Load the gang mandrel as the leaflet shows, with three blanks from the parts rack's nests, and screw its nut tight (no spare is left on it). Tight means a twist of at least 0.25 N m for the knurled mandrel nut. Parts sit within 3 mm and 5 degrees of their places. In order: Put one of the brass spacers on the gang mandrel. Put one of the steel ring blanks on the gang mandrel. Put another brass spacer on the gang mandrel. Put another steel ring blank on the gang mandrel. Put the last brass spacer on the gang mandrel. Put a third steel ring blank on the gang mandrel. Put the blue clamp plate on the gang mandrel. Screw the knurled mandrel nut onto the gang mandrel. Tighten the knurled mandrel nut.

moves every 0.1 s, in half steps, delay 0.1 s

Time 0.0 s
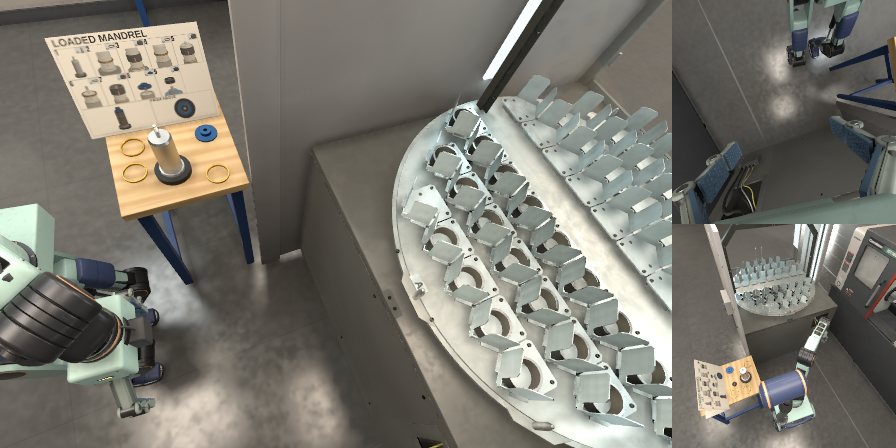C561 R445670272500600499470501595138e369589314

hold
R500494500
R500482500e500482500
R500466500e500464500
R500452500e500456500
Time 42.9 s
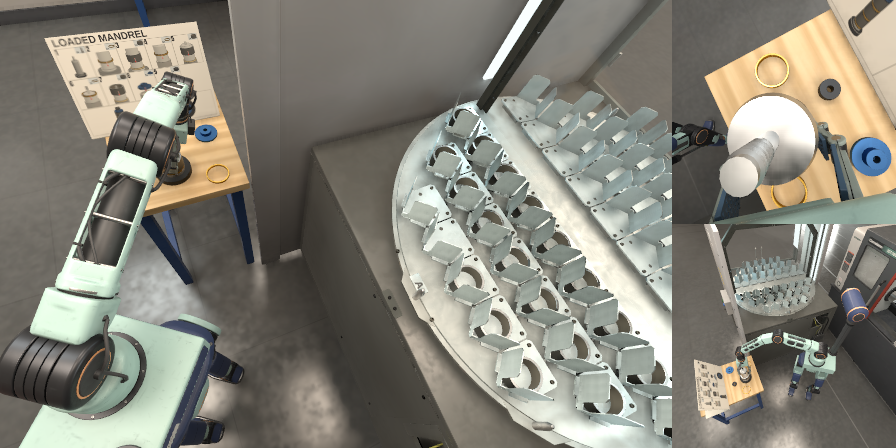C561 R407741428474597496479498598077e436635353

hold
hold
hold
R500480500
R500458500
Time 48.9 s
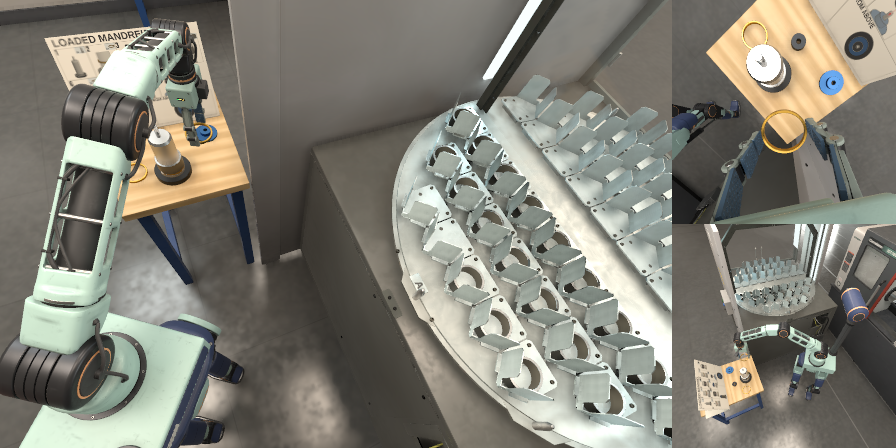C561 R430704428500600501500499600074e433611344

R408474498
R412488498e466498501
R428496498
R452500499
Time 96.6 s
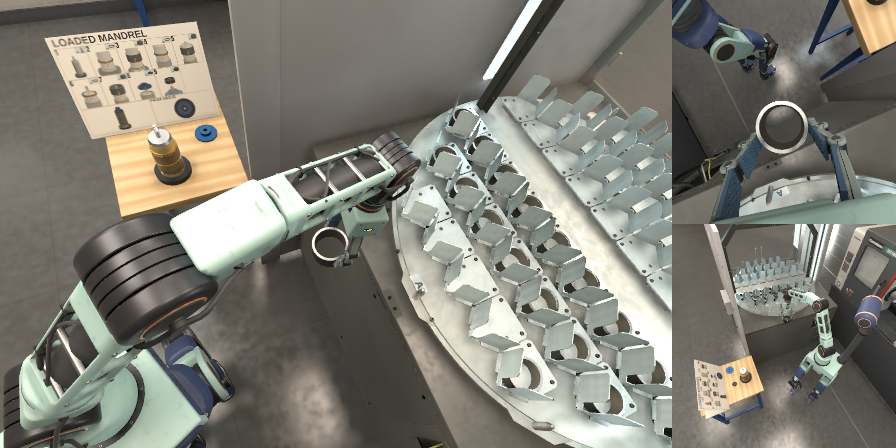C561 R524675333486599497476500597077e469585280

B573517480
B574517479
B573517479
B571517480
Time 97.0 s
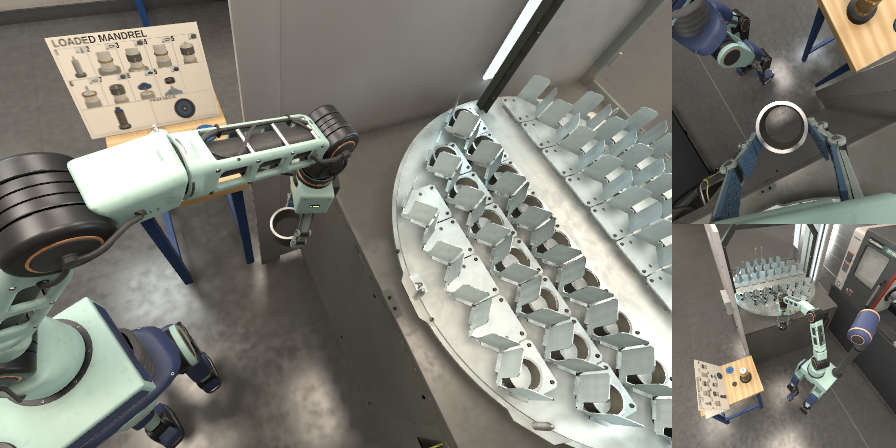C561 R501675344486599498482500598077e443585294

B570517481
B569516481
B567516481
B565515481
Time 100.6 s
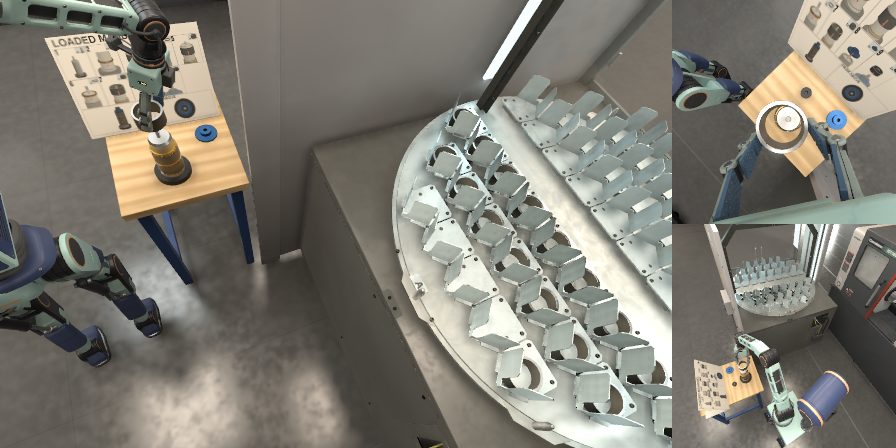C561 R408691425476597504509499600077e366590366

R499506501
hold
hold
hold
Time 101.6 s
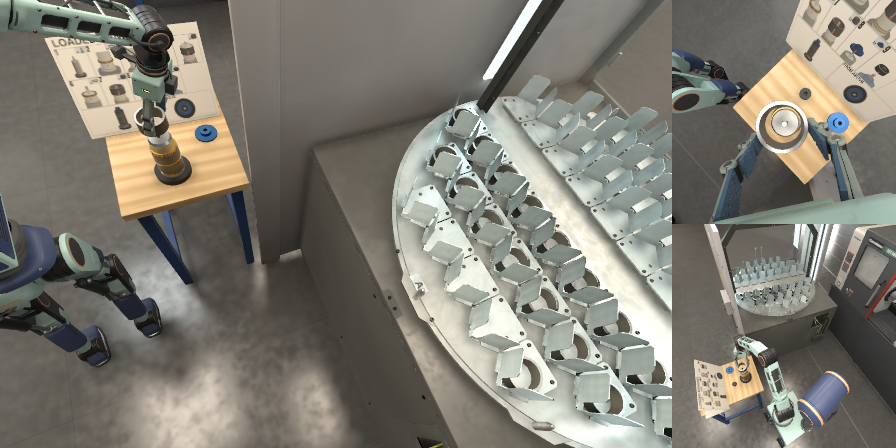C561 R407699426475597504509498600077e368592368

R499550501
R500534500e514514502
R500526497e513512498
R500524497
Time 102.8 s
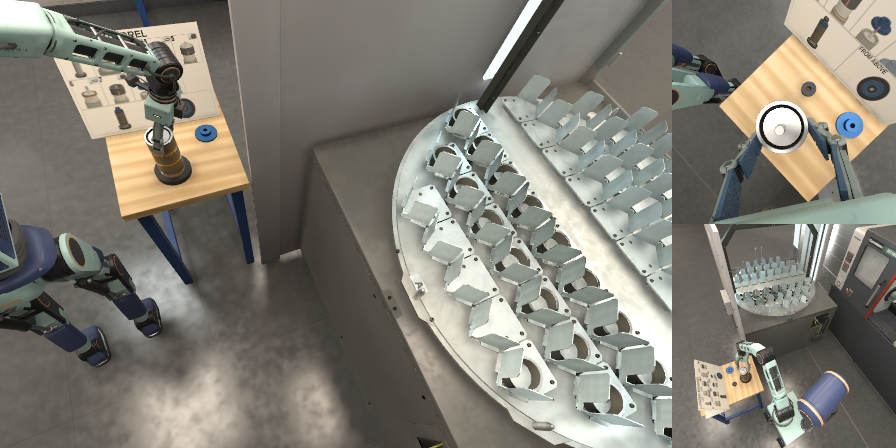C561 R407718427475597504509498600077e375601371

R500502497500500500510
hold
R500500500
hold
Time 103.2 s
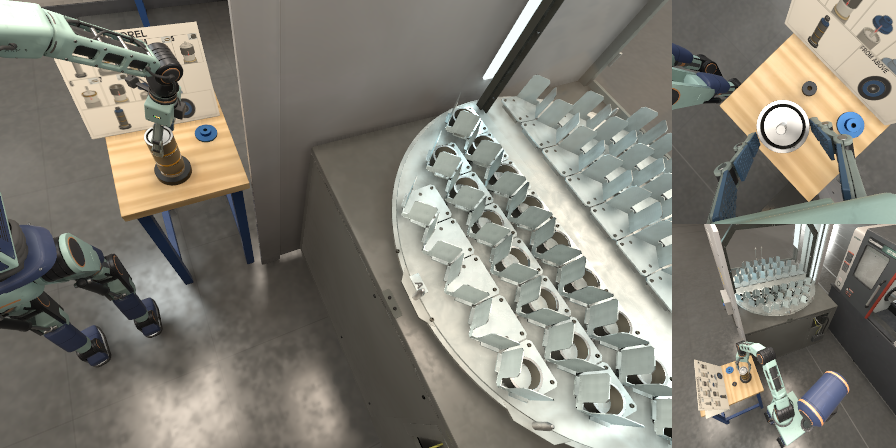C561 R407718426475597504509498600087e375601371

hold
hold
R500482500
R500460500
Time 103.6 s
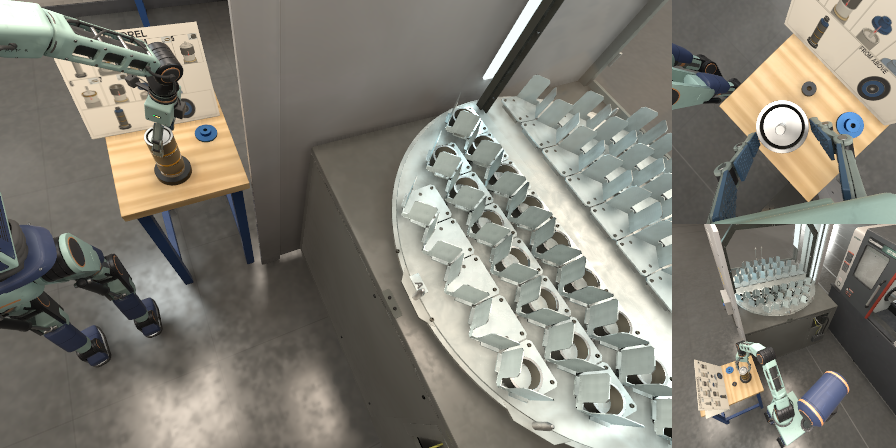C561 R407717426475597504509498600087e375601371

R500434503
R503418511499500499467
R514418538498498493500e481484509
R524440566498496487500
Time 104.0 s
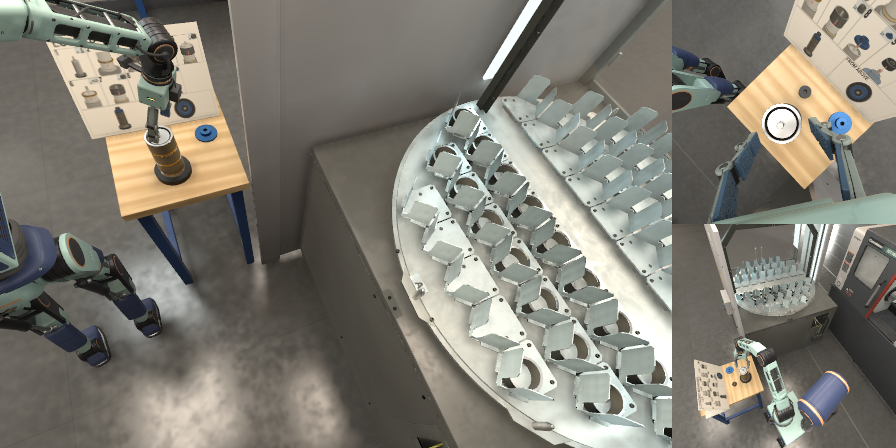C561 R408702428477597504509498600080e371595370

R533474588498494485500
R538502597496494483500
R538524597496494483500
R538538595498492482500
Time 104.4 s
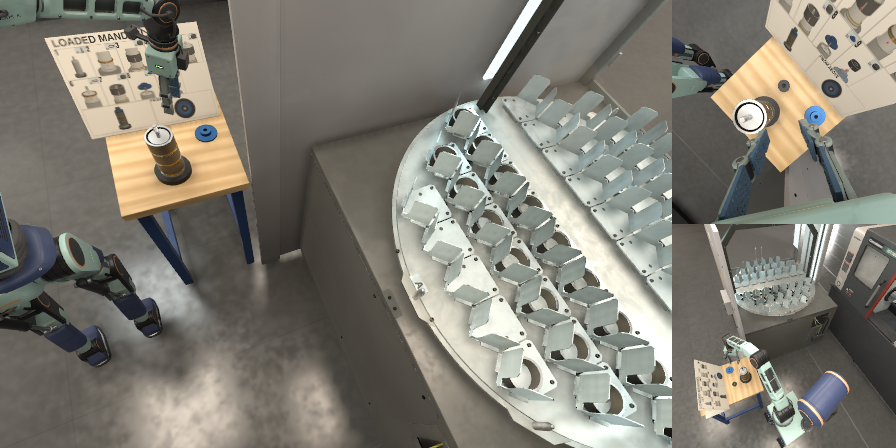C561 R415697447488599501504500600054e370600380

R533558582499494483500
R528576567499496486500
R519594547501496490500
R512604528501498493500e514560526
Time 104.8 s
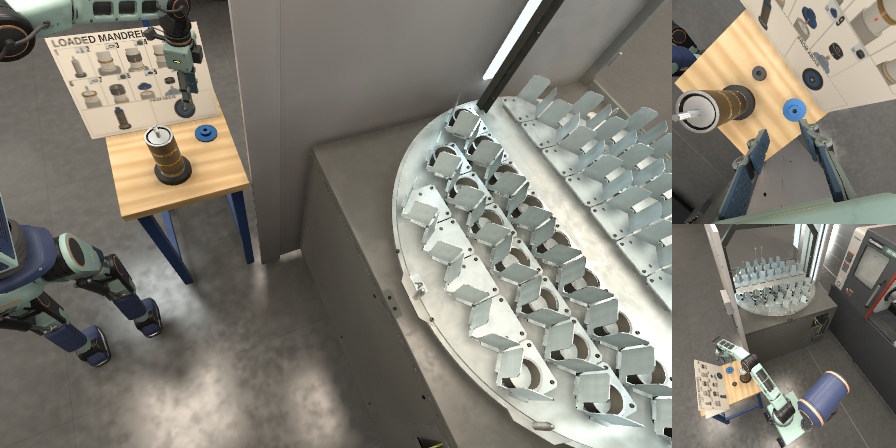C561 R421710464497600499500501600054e372616396

R506608511e515554516
R502610504e512552514
R499606501e510552512
R500594500e509550511
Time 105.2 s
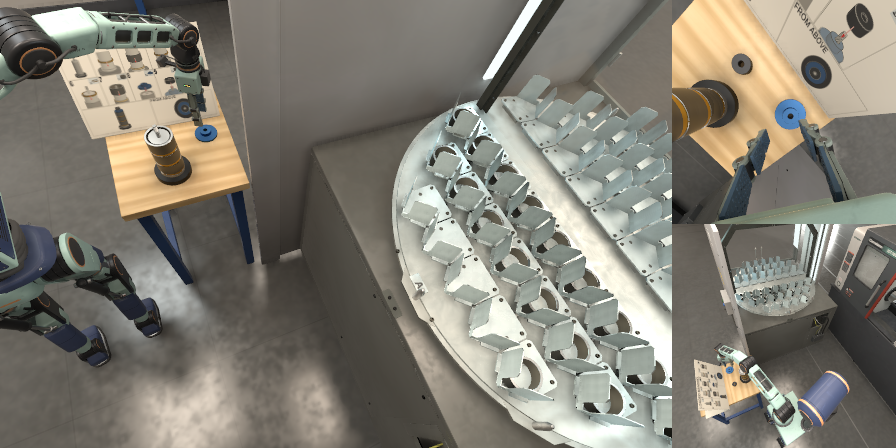C561 R422733466499600499500501600054e375630401

R500572497e507538507
R500544497e504522504
R500522500e501512501
R500510500e500504500
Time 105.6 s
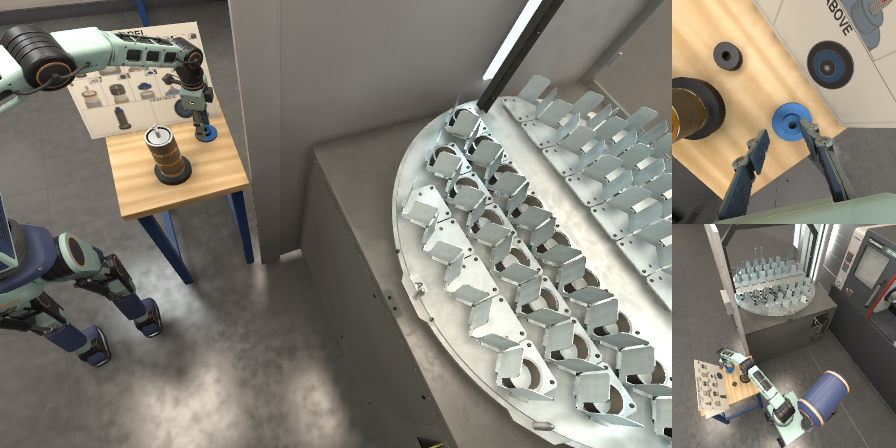C561 R422747466499600500500500600054e376639403

Re499498499
hold
hold
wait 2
R500498508
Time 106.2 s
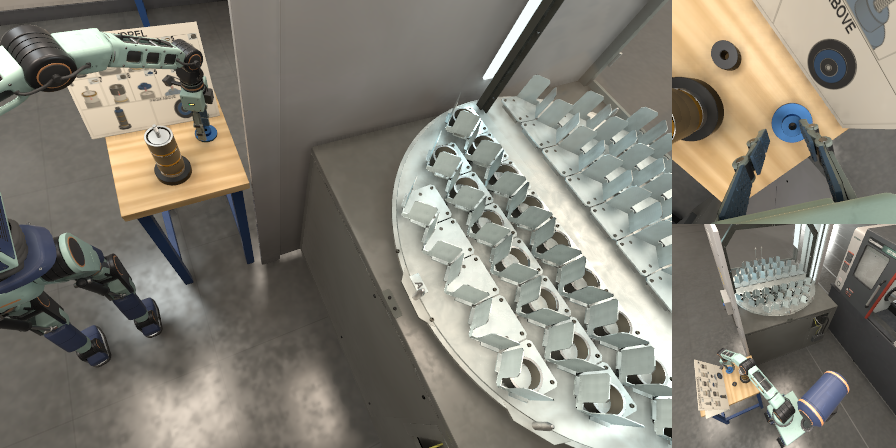C561 R422747466500600500500500600054e376639403

R498496517500498500500
R497498519
R498498514501498499500
R499498510501498499500
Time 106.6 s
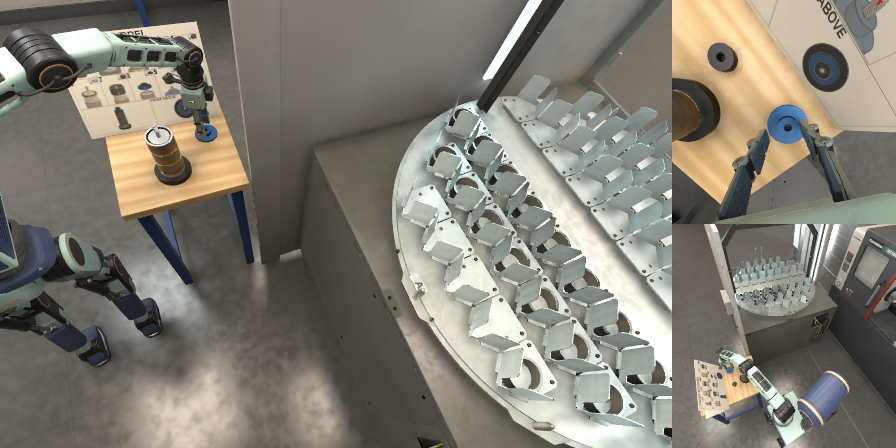C561 R422747469500600500499500600054e375641404

R500498506
hold
R500500500
hold
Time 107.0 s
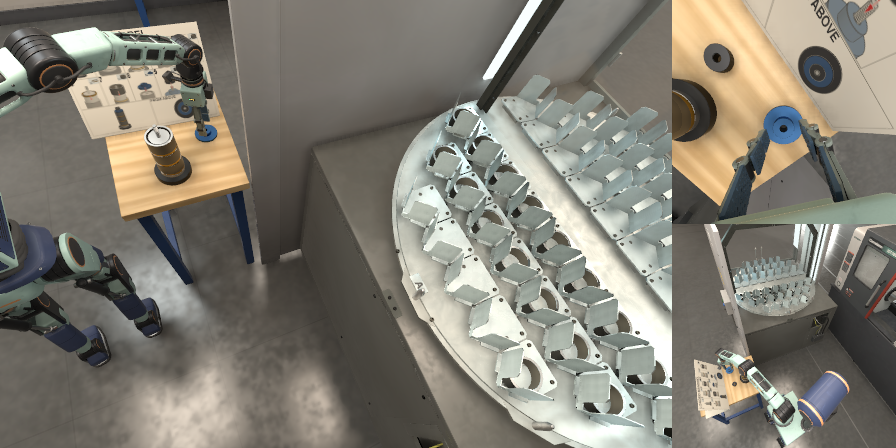C561 R422747470500600500498500600054e375642405

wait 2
R500510500
R499520499
R499526499499500501500
R500520500
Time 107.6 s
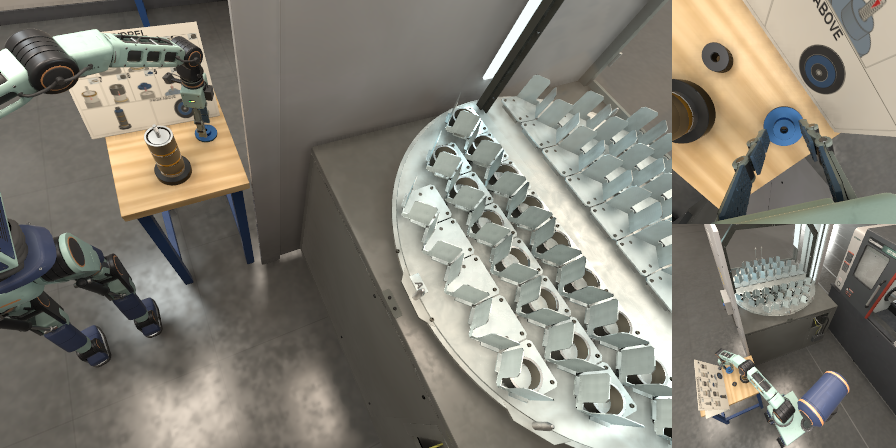C561 R422749470500600500498500600054e375643405

R500512500
hold
hold
hold
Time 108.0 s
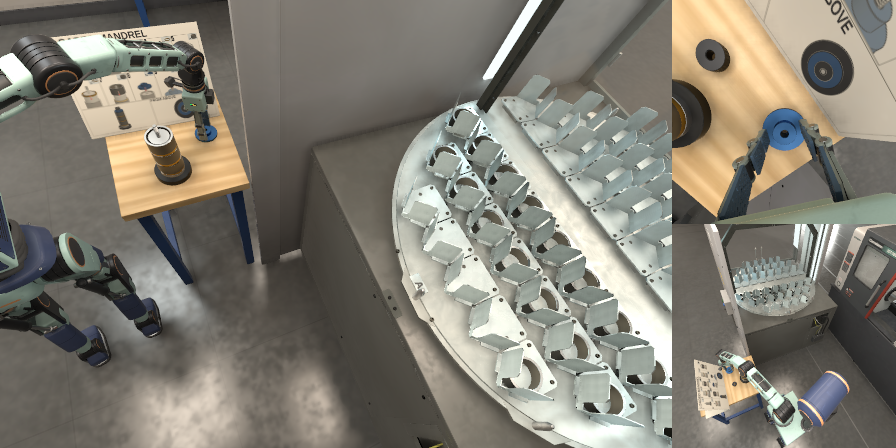C561 R422752470500600500498500600054e375646406

hold
R501500501
R501498501
hold
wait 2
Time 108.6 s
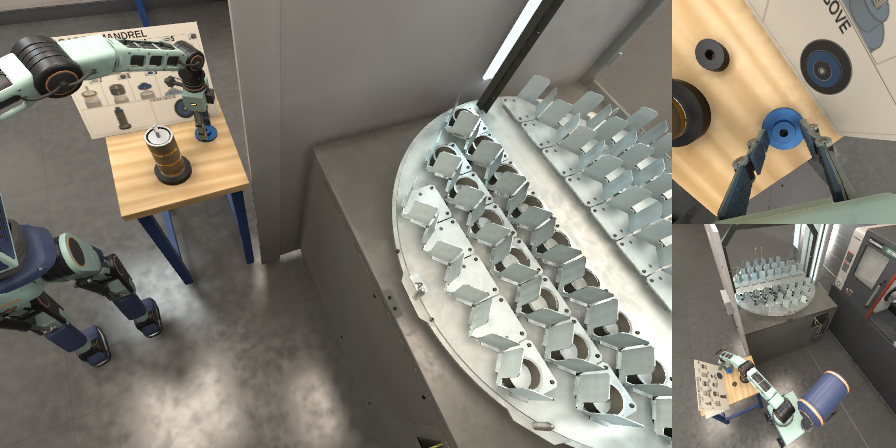C561 R422751470500600500498500600054e375646406

R501500499500500500473
hold
R500500500
hold
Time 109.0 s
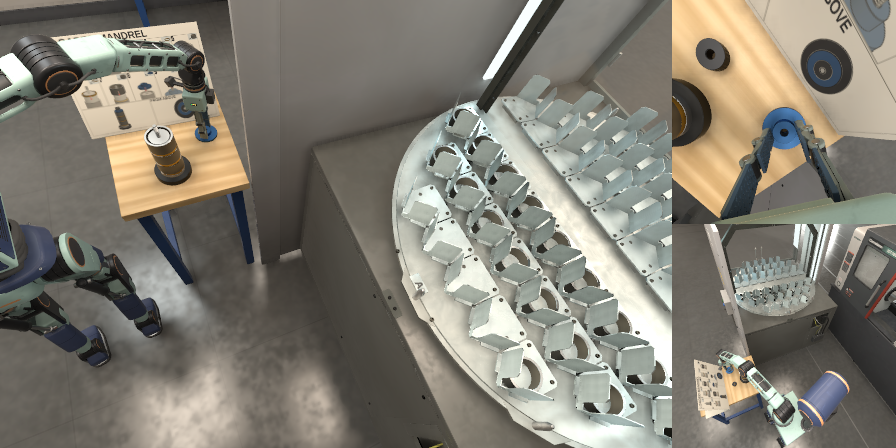C561 R422751470500600500498500600037e375646406

hold
hold
R500498500
R500482500
R500460500499498499500
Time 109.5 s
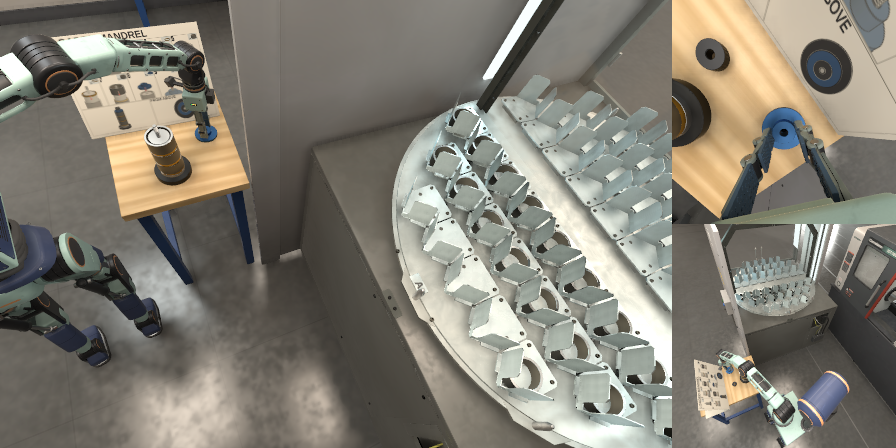C561 R422751470500600500498500600037e375646405

R501430501500496500500
R500406500500496500500
R501390499500496500500
R498388496500494500500e496438480
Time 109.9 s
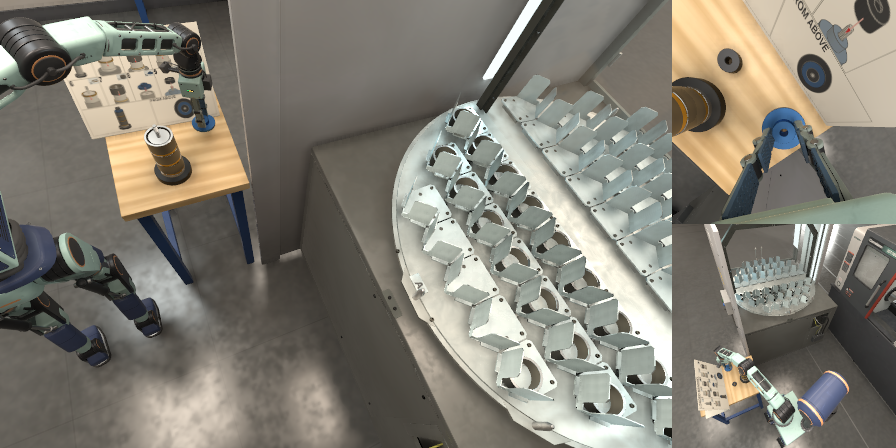C561 R422735470500600500495500600037e374637404

R495390490500494500500
R491390481500494500500
R486394465500494500500
R478404450499496501500
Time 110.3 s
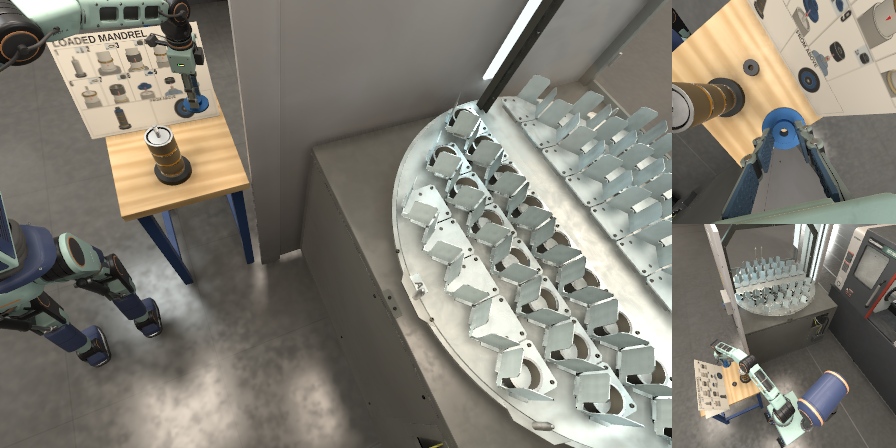C561 R421712467501600500491500600037e372621399

R472418436499496501500
R466434422499496501500
R462456414
R463474417e473436435
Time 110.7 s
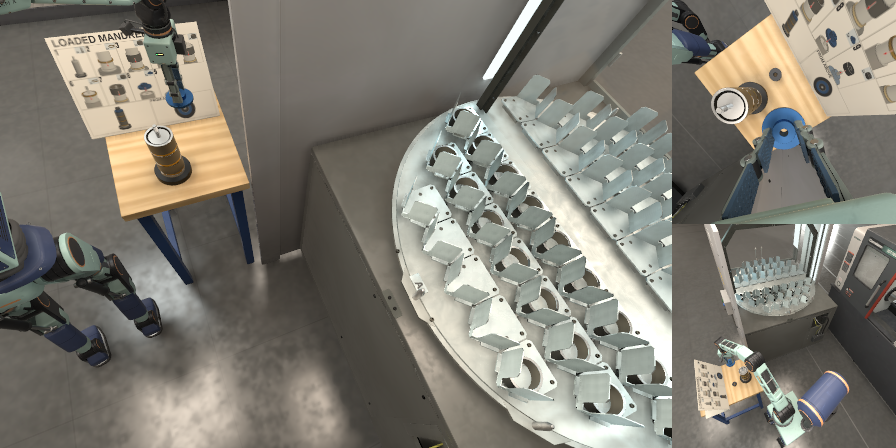C561 R414696452501600500488500599037e366601386

R472490436e482458451
R483496457
R491498481
R495498493
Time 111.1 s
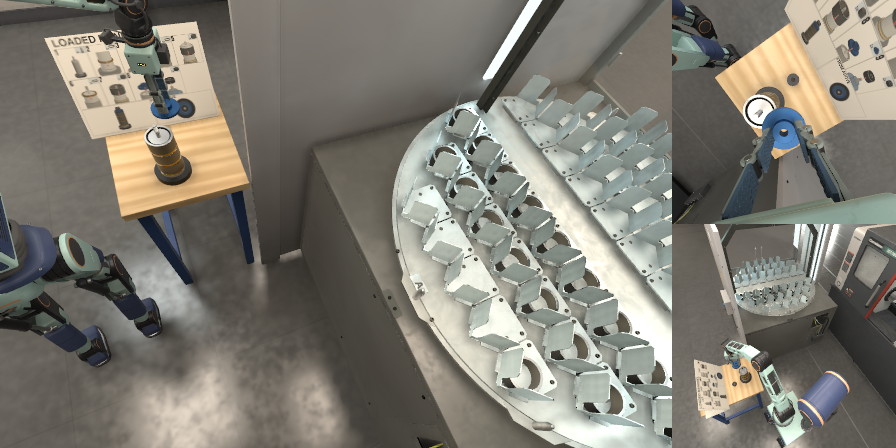C561 R409694439500600500488500599037e361590376

R500498497
hold
hold
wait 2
R492496482501500501500
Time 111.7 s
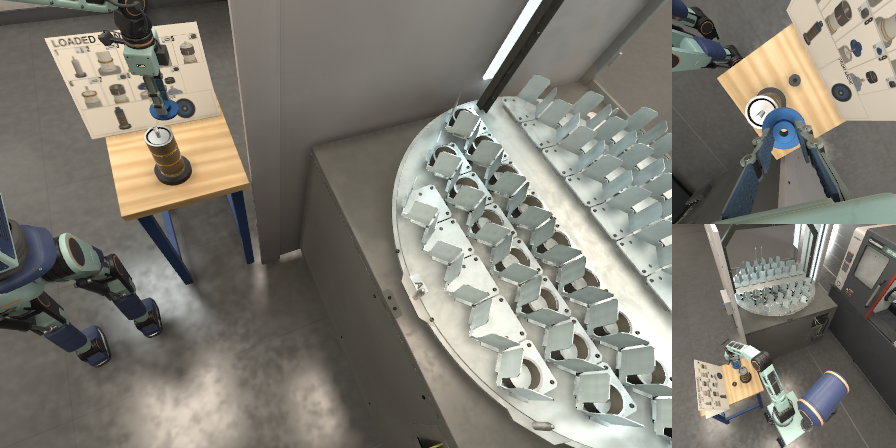C561 R409694439500600499488501599037e361590375

R484496464
R478496450
R477498451501500501500
R484502464
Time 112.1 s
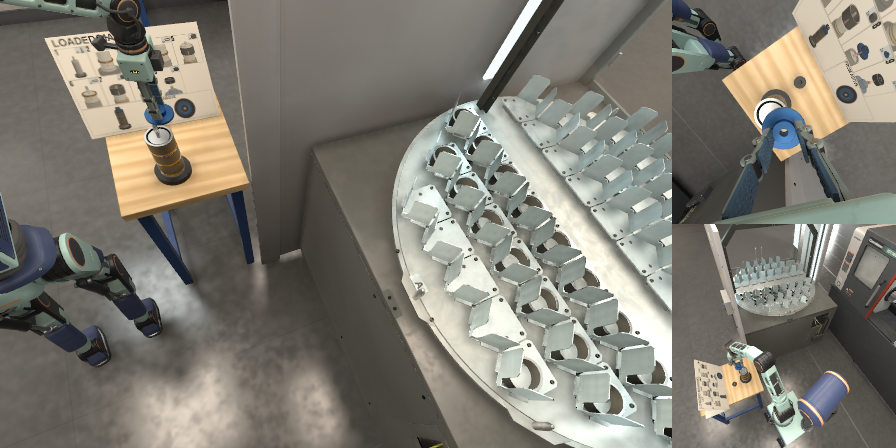C561 R406694432500600500488500599037e358586371

R491506481
R495510493
R499512499
R500512500
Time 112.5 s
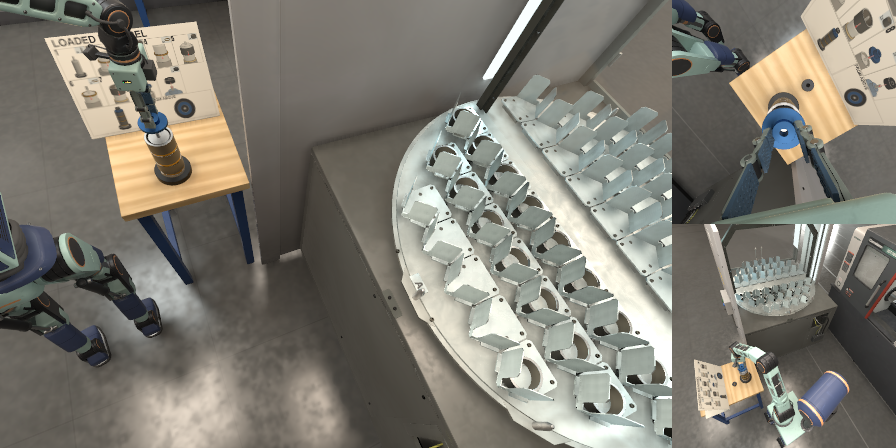C561 R404696427499600501488499599037e356583368

R500514500
R500520500
R501528499
R501534499
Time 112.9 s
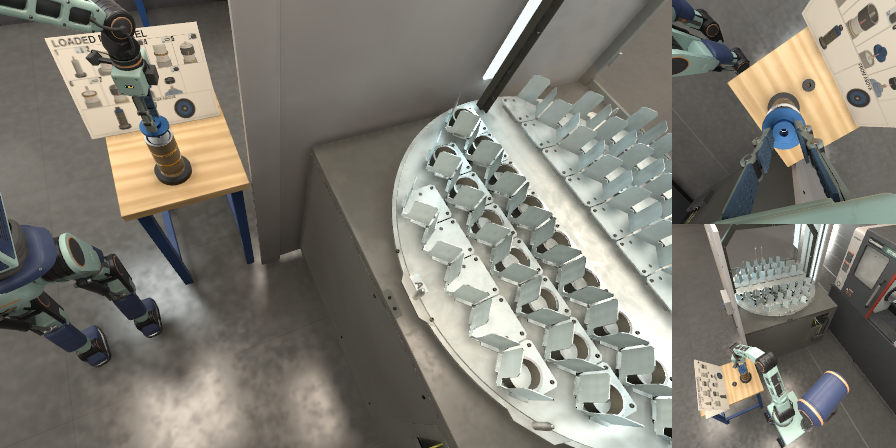C561 R404700427499600500488499599037e357585369

R499536499
R499528499
R500518500
R501506499
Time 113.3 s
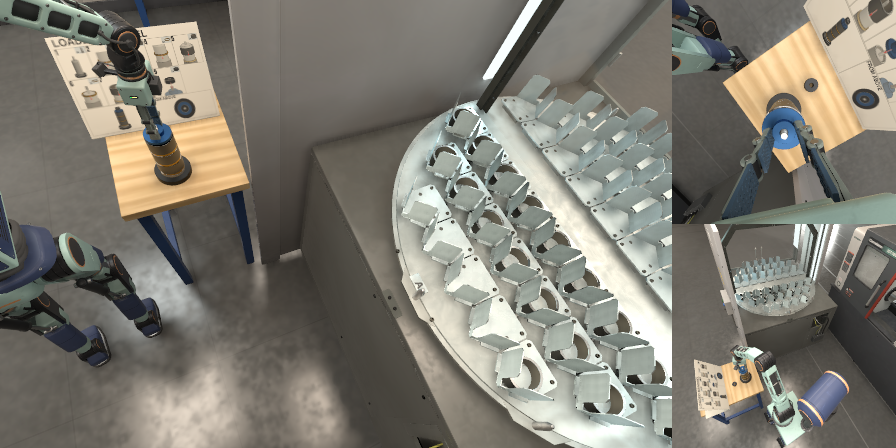C561 R404708427499600501488499599037e360587371

hold
hold
R500498500
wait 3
R500500500500500500516
hold
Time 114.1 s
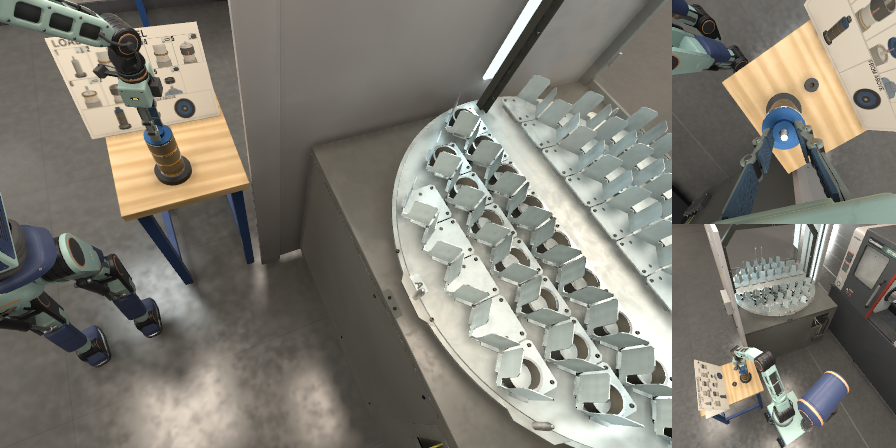C561 R404708427499600501488499599037e360587371

hold
hold
hold
hold
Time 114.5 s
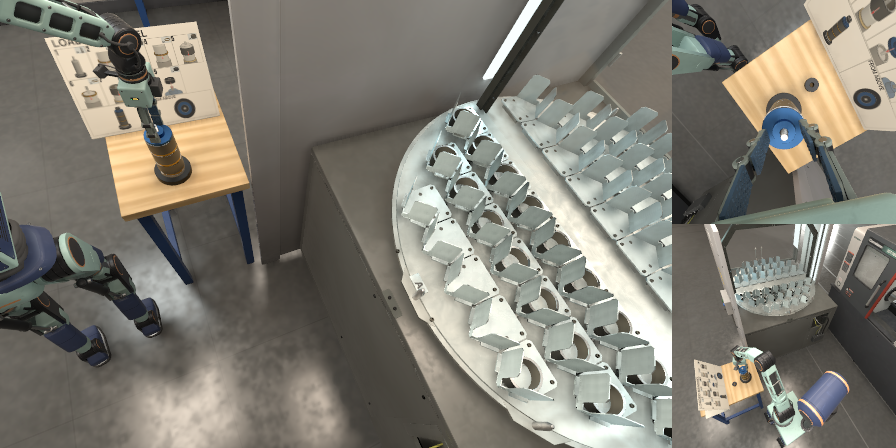C561 R404708427499600501488499599054e360587371

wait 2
R500484500500498500500
R499466501501494501504
R493454510501482501500
R488454519500472500500
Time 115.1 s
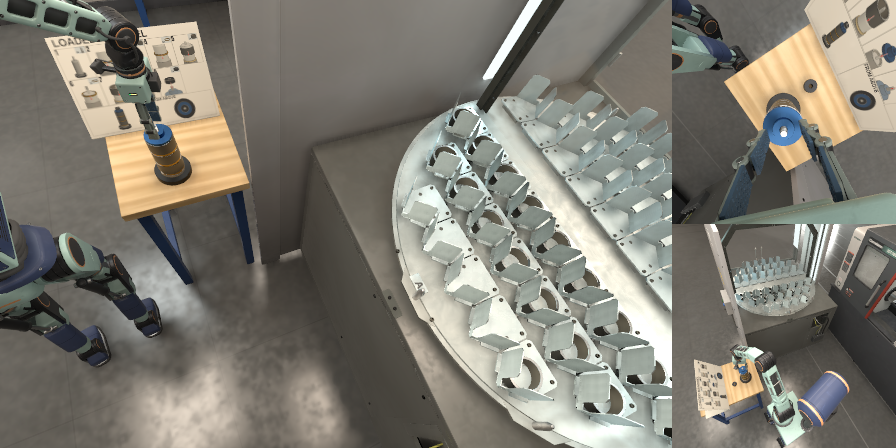C561 R403704427498600501484499599056e359586370

R484466523500466500500
R483480525500464500500
R483492525501462499500
R483498525501462499500
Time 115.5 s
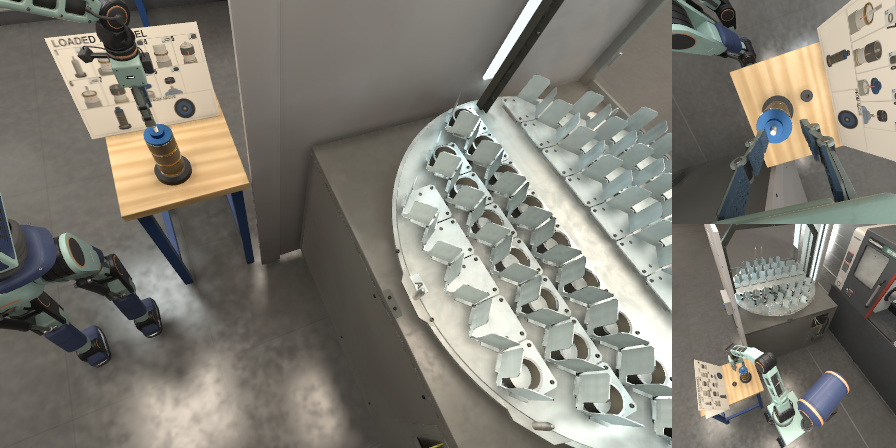C561 R400697433499600501459499591058e357585370

R483502525500462500500
R484506523500464500500
R484510523500464500500e513510507
R484512523500464500500e514512505
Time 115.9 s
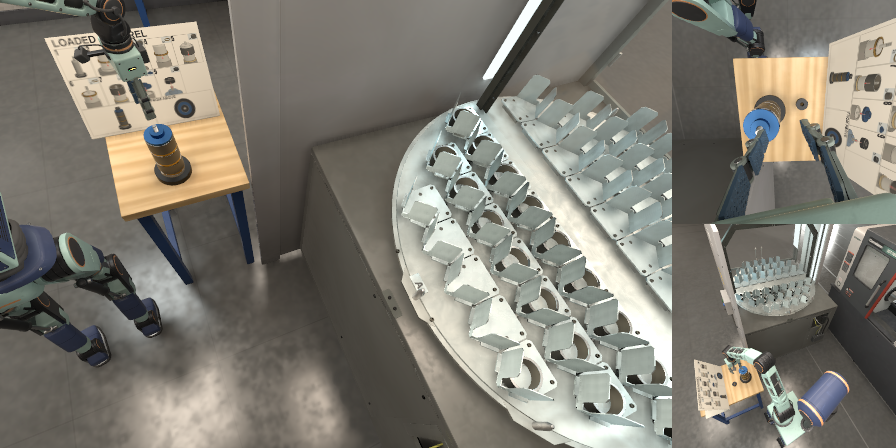C561 R396698438499600500436499576058e357586372

R484514523500462500500
R483518525500462500500
R483524525503464500500
R483532525503464500500
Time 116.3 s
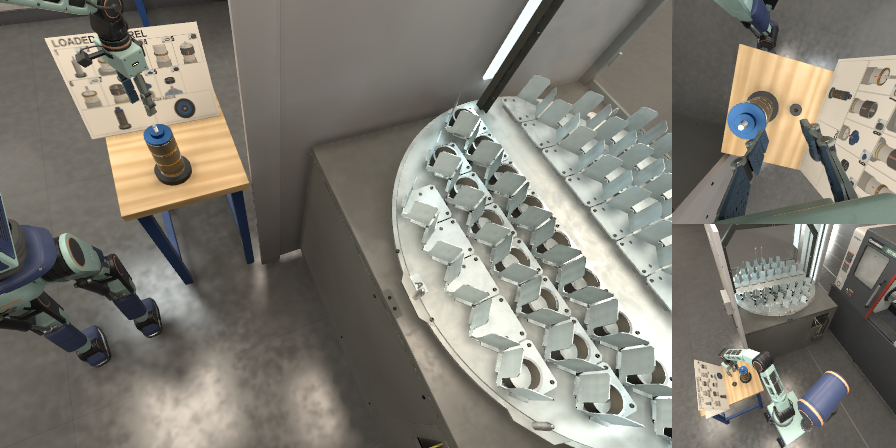C561 R393701443499600500417500555058e360589374

R484542523501462499500
R485554525501464499500
R484576520500466500500
R487594518500472500500e531550534
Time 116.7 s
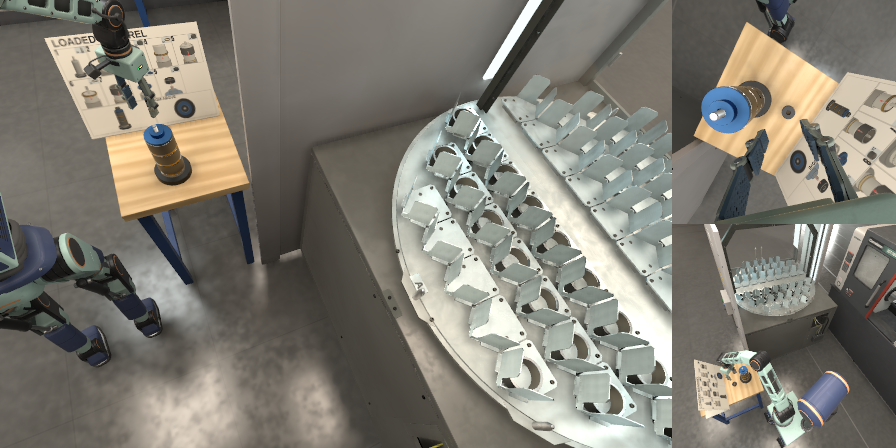C561 R389712448500600500405500530058e364593378

R492602512501482499500e531552534
R495606506501492499500e527554536
R499602501
R500592500
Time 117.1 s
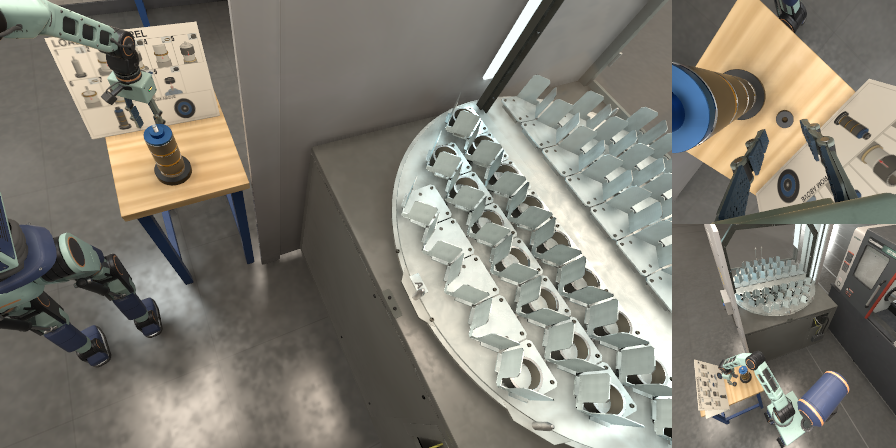C561 R388731450500600500402500519058e370605387

R501568499
R499542499
R499520499
R501508499
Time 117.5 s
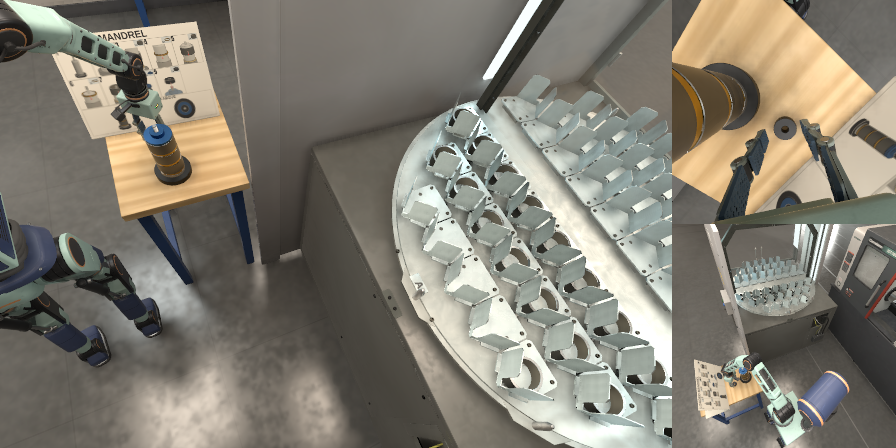C561 R387747451500600500402500519058e373614392

hold
hold
R500500500
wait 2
R499512504
R497524506500498500500
